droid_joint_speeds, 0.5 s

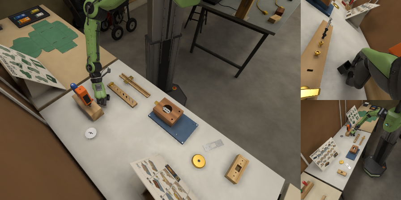R joints -41 53 68 11 49, 211 -569 -4, 7 -16 -98, 99 -5 8, 7, tips 17 31 105, 18 63 108, 7 43 74, -10 40 66. Torso joints 889. Base. Camera 790 -511 806, -49 22 -84, 40 91 1

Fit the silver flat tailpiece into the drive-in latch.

[0.00, 0.00, 0.00, 0.00, 0.00, 0.98, -0.001, 0.010, -0.001, -0.001, -0.009, 0.000, 0.000, 0.000, 0.000, 0.000, 0.000, 0.000, 0.001, 0.000, 0.000, 0.000]
